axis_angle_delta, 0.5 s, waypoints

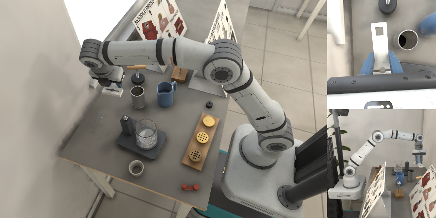R 695 54 165, 5 -32 -95, -99 -15 0, 31. Base. Camera 312 505 794, 21 -54 -82, -93 -37 1

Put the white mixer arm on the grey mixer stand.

position: -3.8 3.1 1.8; rotation: -0.01 0.00 1.00 18.2; gripper: 0.0
base: 0.0 0.0 0.0
